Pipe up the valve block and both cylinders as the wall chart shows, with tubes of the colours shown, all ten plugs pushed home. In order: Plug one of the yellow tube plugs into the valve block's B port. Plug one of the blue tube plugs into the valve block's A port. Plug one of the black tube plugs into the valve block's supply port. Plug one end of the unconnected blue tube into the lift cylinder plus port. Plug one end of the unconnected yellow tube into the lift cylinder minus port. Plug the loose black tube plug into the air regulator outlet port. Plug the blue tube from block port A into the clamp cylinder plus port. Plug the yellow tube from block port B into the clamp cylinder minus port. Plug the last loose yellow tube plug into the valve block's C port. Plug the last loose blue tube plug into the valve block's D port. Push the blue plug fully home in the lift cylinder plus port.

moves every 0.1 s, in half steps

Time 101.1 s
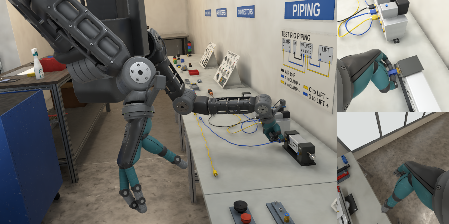C518 R487578379555582487428540444096t515488623i521606624m504606625r487607622e416467416 L617652569543580459502453412007t516468606i519438608m507455562r490456555e510600594

Lt501507501m500501506r500501505
Lt501502500i499497500m500500507r500501505
Lm500500506r500501506
Lm500500506
Lm500501504r500502504
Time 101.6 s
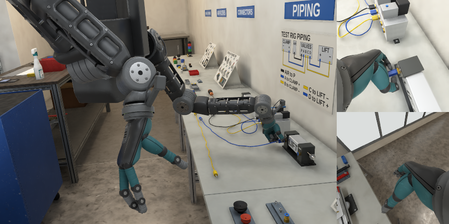C518 R487578379555582487428540444096t515488623i521606624m504606625r487607622e416467416 L616652569543580459502453412013t517473607i518433608m507457572r490459564e510600594

Lm499500503r500501503
Lm499500503
Lm499499504r500500501
L492486504
L481468508
L464458508504510498500m501500500
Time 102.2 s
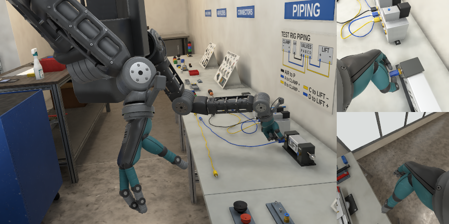C518 R487578379555582487428540444096t515488623i521606624m504606625r487607622e416467416 L615649570543580459502453412013t517473607i518433608m506456576r490460566e508601596

L450458502506524495500
L442464494508532493500m500500499
L438470486509534492500m500500499e447504553
L436478479509536492500e449500554
L436482479509538492500
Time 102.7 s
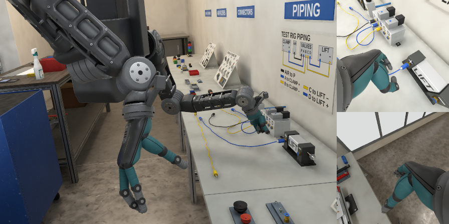C518 R487578379555582487428540444096t515488623i521606624m504606625r487607622e416467416 L599640567537581454475461411013t517473607i518433608m506456575r490460566e494603608

L435486476509538492500
L435490473509536492500
L436492472509536492500
L438492473507536490500
L438494473507538490500e468478549
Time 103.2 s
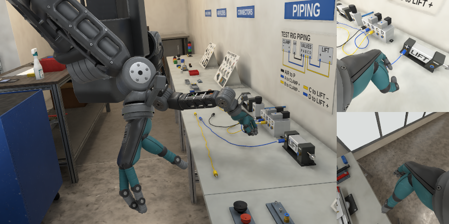C518 R487578379555582487428540444096t515488623i521606624m504606625r487607622e416467416 L581637560527582450443472423013t517473607i518433608m506456574r490460566e482600620

L437496470509538492500e474476548
L437498467509536492500e476478542
L437500467508536493500
L435504470508536493500
L435504473509536492500
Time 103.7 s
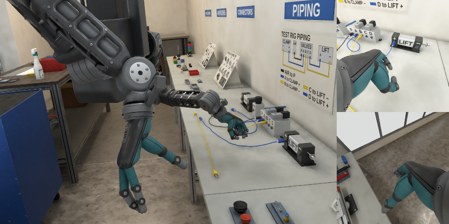C518 R487578379555582487428540444096t515488623i521606624m504606625r487607622e416467416 L564637552516585450419483445013t517473607i518433608m506456574r490460566e475594631

L435510470509538492500
L439516468509538492500
L441520468509536492500
L442524471509536492500e499480522
L443528472507536490500e501482521
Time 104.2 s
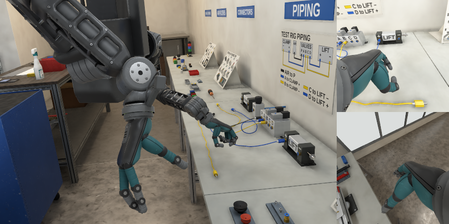C518 R487578379555582487428540444096t515488623i521606624m504606625r487607622e416467415 L547641544506588454404494474013t517473607i518433608m506456574r490460566e472589638

L447536474507536490500
L448542476508530493500
L453542479505520496500
L463538482
L474532488500502500500
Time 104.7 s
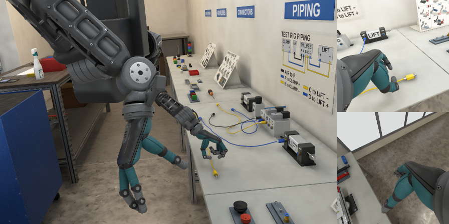C518 R487578379555582487428540444096t515488623i521606624m504606625r487607622e416467416 L535651538501591458400500496013t517473607i518433608m506456574r490460566e469589638

L485520493
hold
hold
hold
L504502475500502500500
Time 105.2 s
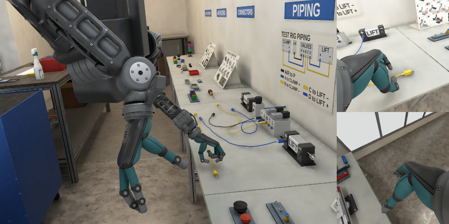C518 R487578379555582487428540444096t515488623i521606624m504606625r487607622e416467416 L532654537501591458400500496013t517473607i518433608m506456574r490460566e468590637

L504510452500504500500
L504522442500504500500
L504532448500504500500e510530454
L503532467e508522466
L501528486e502512481
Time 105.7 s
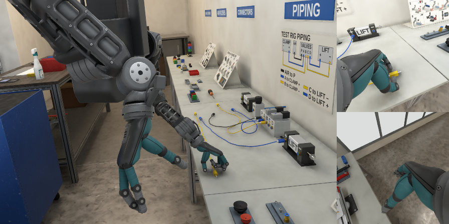C518 R487578379555582487427540444096t515488623i521606624m504606625r487607622e416467415 L533660525500591458400500500013t517473607i518433608m506456574r490460566e470597626

L498518496
hold
hold
Lt500495500i500505500
hold
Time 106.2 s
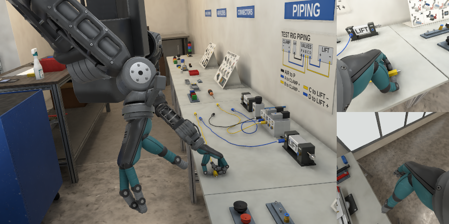C518 R487578379555582487428540444096t515488623i521606624m504606625r487607622e416467416 L533662524500591458400500500012t517472606i518434608m506456574r490460566e469598625

Li500505500
Li501505500
Lt500503500i501505500
Lt500502500i500501500
L497504500t500495498i501505497m500500499r500500498
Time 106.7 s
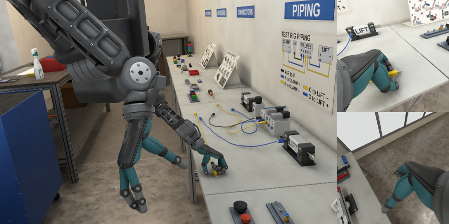C518 R487578379555582487428540444096t515488623i521606624m504606625r487607622e416467416 L533662524500591458400500500007t518471606i518441608m506457574r490460566e470598625

Lt501486494i502510493m500500497r500500497
Lt502482491i503515490
Li503514492m500500497r500500497
Lt502482491i502514493m500500497r500500497
L502498501m500500497
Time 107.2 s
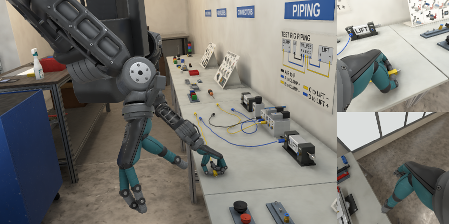C518 R487578379555582487428540444096t515488623i521606624m504606625r487607622e416467416 L533662524500591458400500500002t518467605i519442606m506456569r490460561e469598625

L502484501i503515493m500500497r500500497
L504466501500498500500t502485492i502514493m500500497
L507448500497490500500t501490495i500510496m500500497r500499497
L512438501495478504500t501494496i501507497m500500497r500499497
L519436502492470507500m500500497e488508483
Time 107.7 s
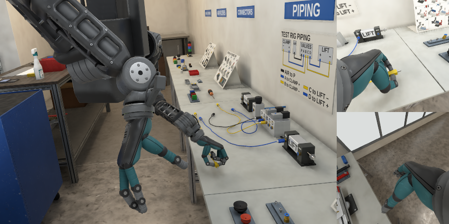C518 R487578379555582487428540444096t515488623i521606624m504606625r487607622e416467416 L534652525502590456400498492003t518467606i518442607m507456565r490459558e467598625

L530438503491466508500t501492495m500499498r500499498
L543448503490464510500t501493496
L552460502492462511500m500499499r500498499
L561474496493462510500
L566484493491464508500
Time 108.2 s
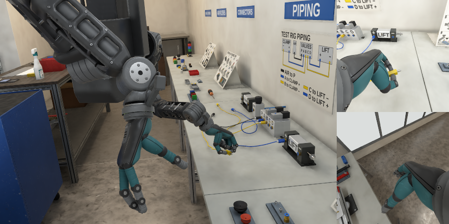C518 R487578379555582487428540444096t515488623i521606624m504606625r487607622e416467416 L548639525511586450411487457004t518467606i518441607m507455562r490457555e467603614

L566494490491464508500e525524431
L565498487491462508500e533520430
L568502487491462508500e550514440
L567504485493464510500t501492495e568506457
L565504487493464510500t501493496i501507497e578500467
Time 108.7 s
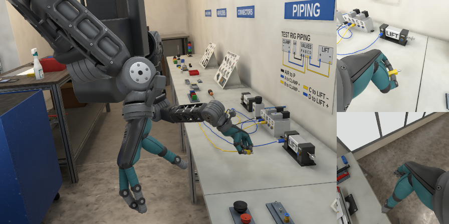C518 R487578379555582487427540444096t515488623i521606624m504606625r487607622e416467416 L565639521520583449429476433003t518467606i518441607m507455562r490456555e478608598

L567504485491464508500e580496468
L565506484491464508500e579492465
L566508483493462510500e581486463
L568508484492462511500e579480465
L568510487490464510500t501492495i502508496e575476467
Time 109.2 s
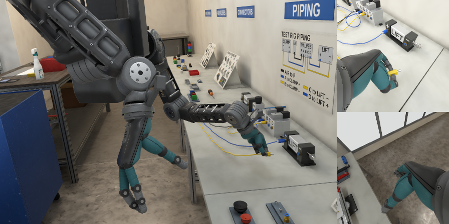C518 R487578379555582487427540444096t515488623i521606624m504606625r487607622e416467416 L585641517532581451462464415003t518467606i518441607m507455562r490456555e500605588

L566512490491464508500t501490494i502510495e571472466
L566514493491464508500t501488493i502511494e560472458
L568518499491464508500t502487492i502513493e546474450
L564522509491464508500t502485491i503514492e536476452
L551528532494468508500t502484490i503516491
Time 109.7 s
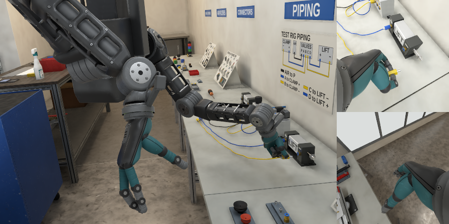C518 R487578379555582487427540444096t515488623i521606624m504606625r487607622e416467415 L603646517541580457495455411003t518466606i518442607m507455562r490456555e514598577

L540530553495476506500
L529526565496488505500t502486492i503514493
L524520564499496502500t502487493i502512494
L521514549t501492496i501508497
L517508533t501494496i501507497
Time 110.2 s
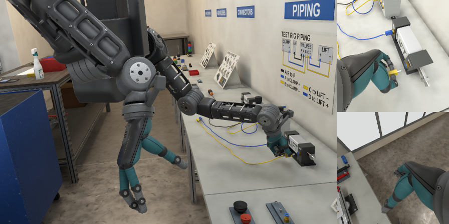C518 R487578380555582487428540444096t515488623i521606624m504606625r487607622e416467415 L610652532542581458503453412003t518466606i521442608m507455562r490456555e516597580

L511504516
hold
hold
hold
L507498500
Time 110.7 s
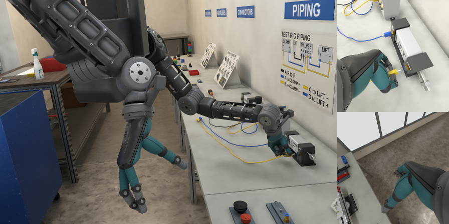C518 R487578379555582487428540444096t515488623i521606624m504606625r487607622e416467415 L611652533542581459503453412003t518466606i519441608m507455562r490456555e517597581

L513496503500498497500
L515496504
L510498503
hold
L503500500
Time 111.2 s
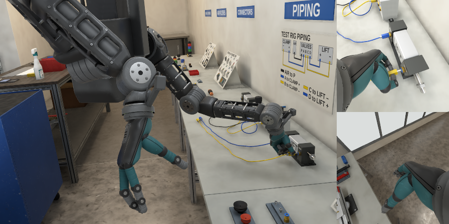C518 R487578379555582487428540444096t515488623i521606624m504606625r487607622e416467415 L614652534544580459503453412003t518466606i519441608m507455562r490456555e518596581

L501504498
L501506498
L501506498
L502504501
L502502501
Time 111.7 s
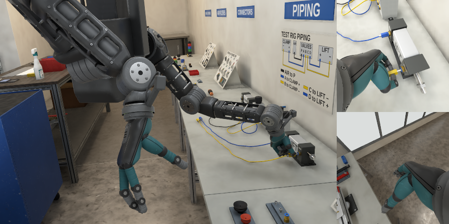C518 R487578379555582487428540444096t515488623i521606624m504606625r487607622e416467415 L614653534543580459503453412003t518466606i519441608m507455562r490456555e519595580

hold
L504498501
L507496500
L507496500
hold
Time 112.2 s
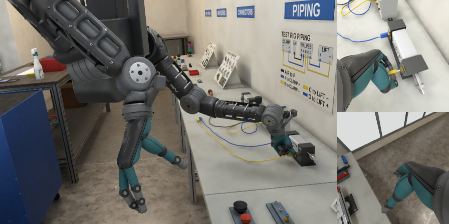C518 R487578379555582487428540444096t515488623i521606624m504606625r487607622e416467415 L615653534543580459503453412003t518466606i519441608m507455562r490456555e519595580

Lt501492496i501509496
Lt502490494i502511494
Lt502487493i502513493
L508498499t502486492i502515491
L516498499t502484491i502516491
L520496497
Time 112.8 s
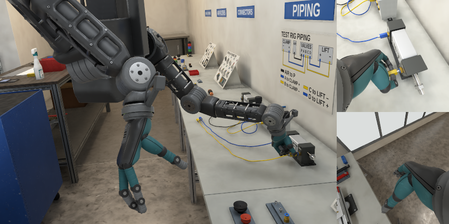C518 R487578379555582487427540444096t515488623i521606624m504606625r487607622e416467415 L616653534543580459504453412003t518466606i520442607m507455562r490456555e520594579

L521492496
L522490497
L525488497
L526486495
L525486497
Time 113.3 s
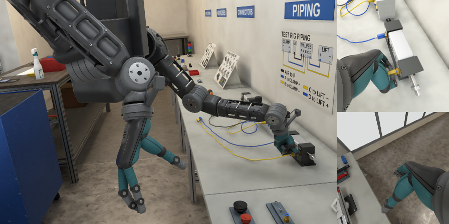C518 R487578380555583487427539444096t515488623i521606624m504606625r487607622e416467415 L618652534543581459504453412002t516465605i518441607m507455562r490456555e522593577

L526488499
L526492499
Lt504485492i504517490
L520490500
L510494500
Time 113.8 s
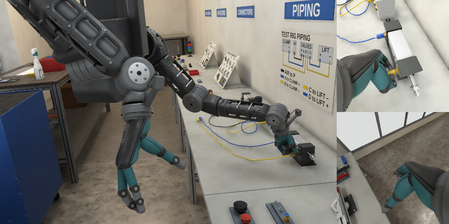C518 R487578379555583487427539444096t515488623i521606624m504606625r487607622e416467415 L619652534543580459504453412002t515465604i518441608m507455562r490456555e523592577

L503496500e500502510
L497500500
L492502501
L492504501
L492504501t502487493i503515491
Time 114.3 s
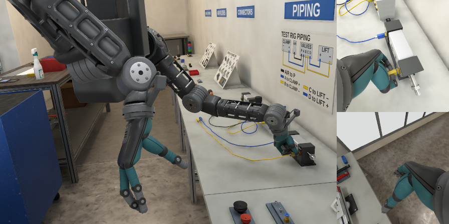C518 R488578379555582487428540444096t515488623i521606624m504606625r487607622e416467415 L618652534544580459503453412002t517465605i518442608m507455562r490456555e521593579

Lt502485491i503516489
L492504501
hold
hold
L494502501
L497500500t501488494i501513492
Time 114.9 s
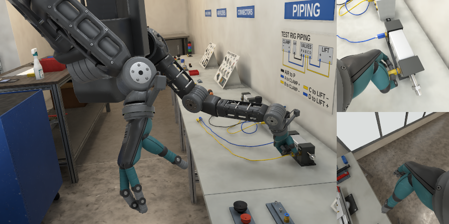C518 R488578379555582487428540444096t515488623i521606624m504606625r487607622e416467415 L618653534544580459503453412002t517465605i520442608m507455562r490456555e521593579

Lt500496498i500505498
Lt500501500i500499500
L494502501t501504502i501497500
Lt501505501i501496499
Lt500508500i500493499m500501505r500502504
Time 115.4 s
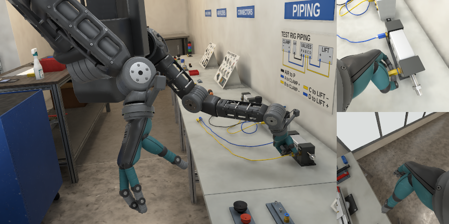C518 R487578379555582487428540444096t515488623i521606624m504606625r487607622e416467415 L617653534543580459503453412009t518470607i520438608m507455562r490457555e521594579

Lt500507500i499494500m500502507r500503506
Lt500502499i498497500m500501508r500502507
Lt500499500m500500506r500501506
Lm500500505r500500505
Lt500499500i499500500
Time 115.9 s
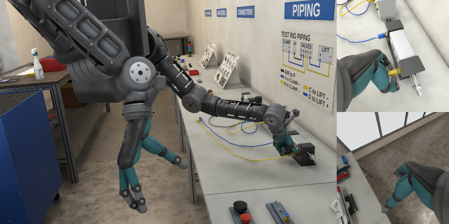C518 R487578379555582487428540444096t515488623i521606624m504606625r487607622e416467415 L617653534543580459503453412014t517473606i518433608m507457572r490459564e521594579

hold
Lm500500502
L499498502
L494484505m499499502
L484466511m499499500
L476448515
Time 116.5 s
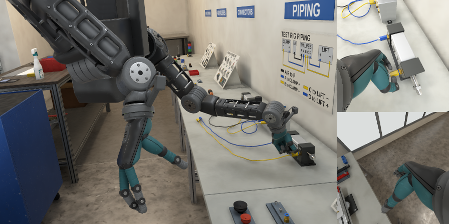C518 R487578379555582487428540444096t515488623i521606624m504606625r487607622e416467415 L616649535544580459503453412013t517473606i517433608m506456575r490459566e520595582

L468438516m500500499
L459428514
L452422511e483510532
L446424509
L441428505
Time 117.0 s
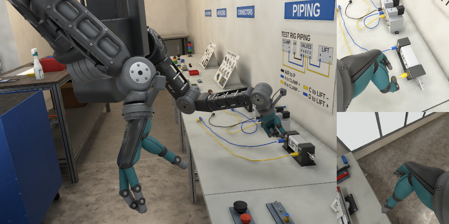C518 R487578379555582487428540444096t515488623i521606624m504606625r487607622e416467415 L604630539544580459503453412013t517473606i517433608m506456574r490459566e514598590

L434436500
L428444498
L433454499
L442466501e483506512
L456476499
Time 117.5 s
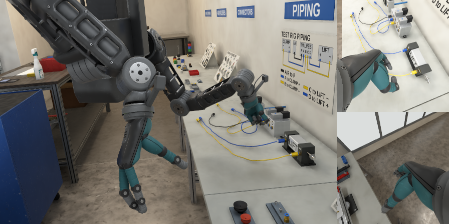C518 R487578379555582487428540444096t515488623i521606624m504606625r487607622e416467415 L588616539544580459503453412013t517473606i517433608m506456574r490459566e507601594

L467484500
L481492498
hold
hold
hold
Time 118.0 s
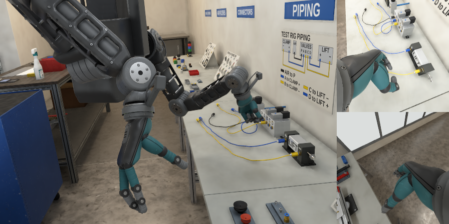C518 R487578379555582487428540444096t515488623i521606624m504606625r487607622e416467415 L582613539544580459503453412013t517473606i517433608m506456574r490459566e506602594

hold
B500501503
B499502508
B499504515
B499506521
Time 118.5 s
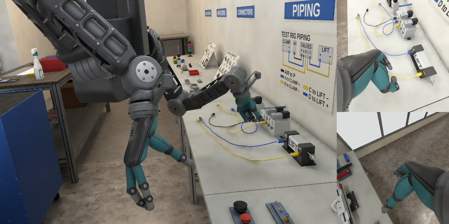C518 R492578382555582489429540441096t515488623i521606624m504606625r487607622e419467416 L582613544545580460506453412013t517473606i517433608m506456574r490459566e504602596

B497507527
B497509532
B497511538
B497513544
B497515549
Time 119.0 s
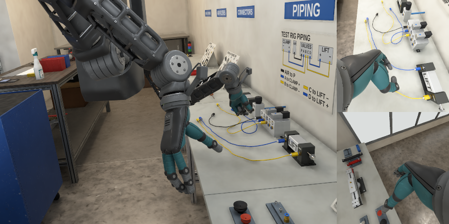C518 R512578395556583497438540432096t515488623i521606624m504606625r487607622e433467418 L578613568550580467518453414013t517473606i517433608m506456574r490459566e495602609

B497517553
L499500502 B497520558
B498522563
B499525567
B500527571
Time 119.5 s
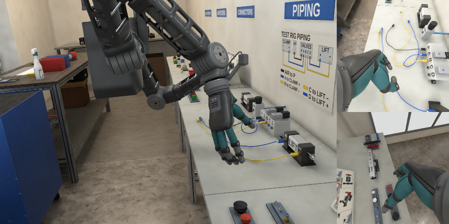C518 R542578426556583510455539420096t515488623i521606624m504606625r487607622e459467429 L566613609556580479537453420013t517473606i517433608m506456574r490459566e477602629

B502528574
B503530577
B505532579
B508533582
B510534584
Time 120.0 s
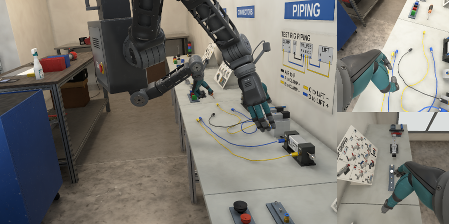C518 R572578476550583525481540410096t515488623i521606624m504606625r487607622e491467455 L542613659560580496559453435013t517473606i517433608m506456574r490459566e451602651

B512534585
B515534586
B517533586
B519532586
B521530586
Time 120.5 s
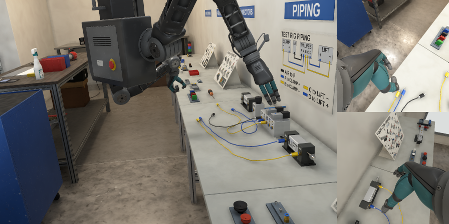C518 R593578541540583540510539409096t515488623i521606624m504606625r487607622e522467495 L506613705558580515577453457013t517473606i517433608m506456574r490459566e422602668

B522528586
B523526584
B524524582
B525521580
B525518578
